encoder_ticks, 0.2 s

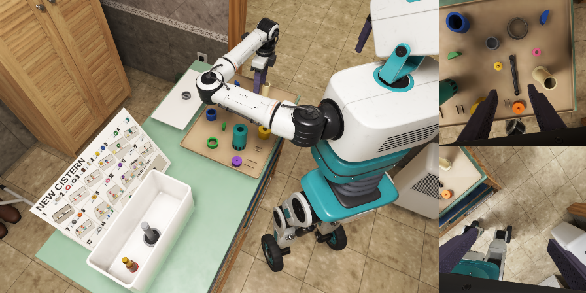R joints 123 48 -85 115 123 -106 73, 336 -191 1179, 0 0 -100, 0 -100 0, 128. L joints 83 43 -77 104 -92 100 107, 448 190 984, -2 0 -100, 72 -70 -1, 55. Torso joints 398. Base. Camera -344 604 1849, 53 -16 -83, -30 -96 0
3445,2595,1081,3359,3451,842,2878,128,2991,2535,1170,3234,996,3181,3261,55,398,0,0,2048

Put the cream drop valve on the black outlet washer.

3445,2595,1081,3359,3452,842,2878,128,2996,2434,1159,3126,972,3171,3250,55,398,0,0,2048
